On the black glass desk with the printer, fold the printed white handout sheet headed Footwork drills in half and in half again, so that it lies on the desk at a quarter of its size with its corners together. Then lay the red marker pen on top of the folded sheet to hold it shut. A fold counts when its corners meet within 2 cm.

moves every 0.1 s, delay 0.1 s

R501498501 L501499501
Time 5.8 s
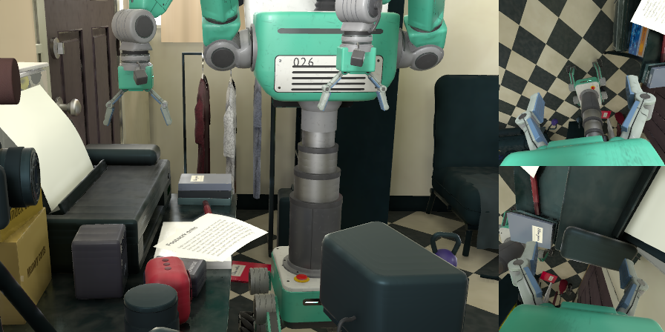C515 R441566572500600500400500492116e480451617 L559554558500600500400500492116e610463616

B502501496
B506503484
B512506469
B517509455
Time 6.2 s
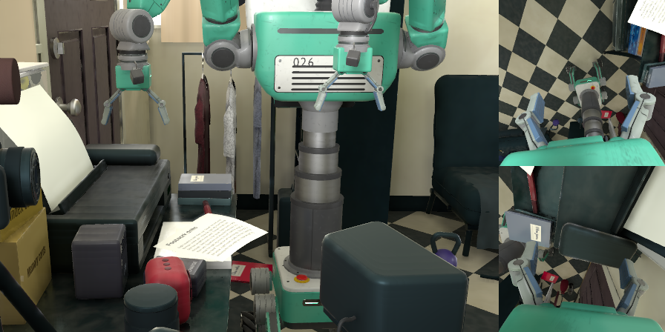C515 R437566575500600500400500497116e479451618 L554554556500600500400500497116e608463611

B522510444
L502498501 B526512435
B528512430
B527512429
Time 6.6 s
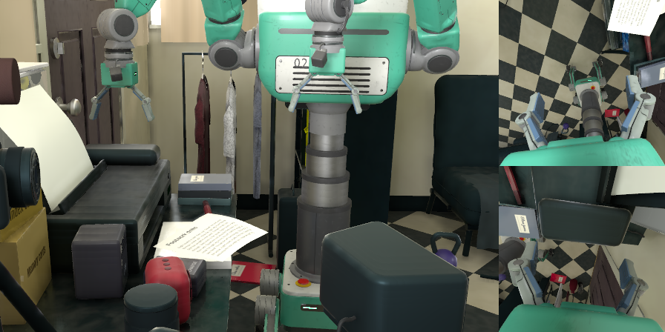C515 R426566589500600500401500516116e475451624 L537554547500600500401500516116e601463592

B526512432
B524511439
B520509449
B515507462
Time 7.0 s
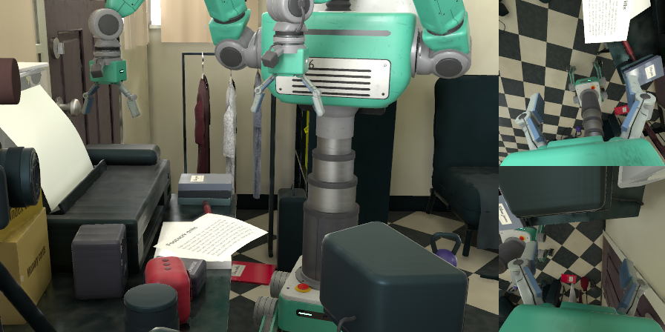C515 R417566604500600500406500534116e471451630 L519554543500600500406500534116e589463575

B509505477
hold
hold
hold
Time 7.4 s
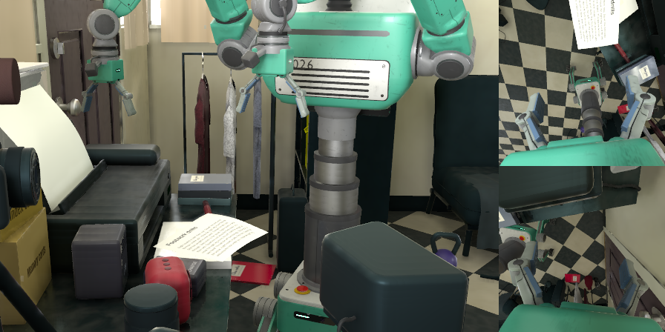C515 R415566608500600500407500538116e471451631 L515554543500600500407500537116e586463572

hold
hold
hold
hold
hold
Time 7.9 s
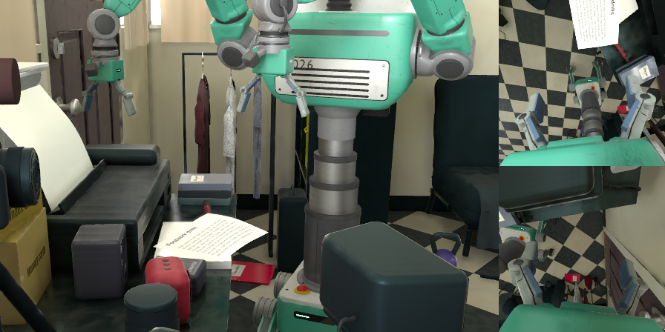C515 R415566608500600500407500537116e471451631 L515554543500600500407500537116e587463572

R519499481500500500460 L505512489501497512460
R538499462500501500500 L508526477503494523460
R548499452 L513532471504492528460
R547499453500501501500 L512531471503492529460
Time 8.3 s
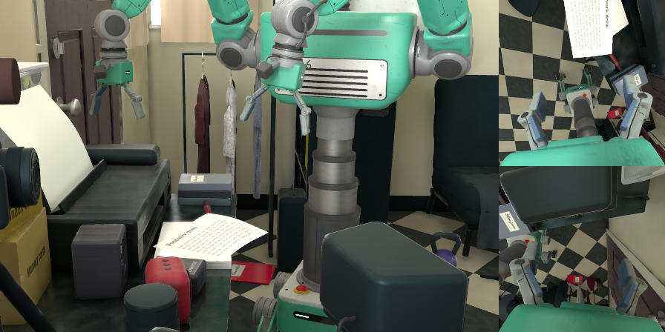C515 R428567594500600501408500538094e481452624 L517564535474597502408474530089e598465561

R544499455e532511477 L511529473503492529461
R543500456499501499500e529512479 L509529474503492529500
R543501455499501499500e516508487 L508530473503492529500
R542501456e503505493 L508530474503493528500
